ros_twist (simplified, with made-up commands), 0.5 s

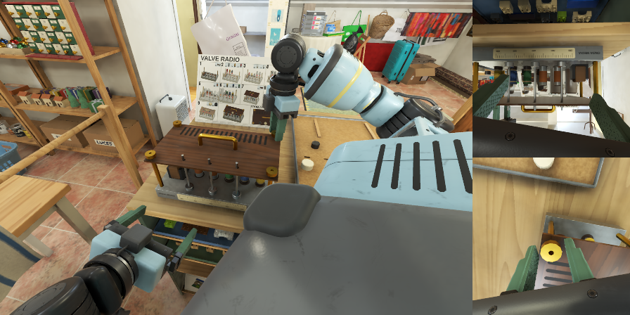R 348 -535 1007, 1 0 -100, -73 68 0, 36. L 411 -170 954, 33 -83 -45, 94 26 20, 110. Base. Head -55 40. Camera 163 -70 1320, 44 -63 -64, -82 -57 0

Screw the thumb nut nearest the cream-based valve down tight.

right_twist: {linear: {x: 0.000, y: 0.000, z: 0.000}, angular: {x: 0.00, y: 0.00, z: 0.00}}
right_gripper: {position: 0.029}
left_twist: {linear: {x: 0.000, y: 0.000, z: 0.000}, angular: {x: 0.00, y: 0.00, z: 0.00}}
left_gripper: {position: 0.110}
cmd_vel: {linear: {x: 0.000, y: 0.000}, angular: {z: 0.000}}
head: {pan: 0.00, tilt: 0.00}
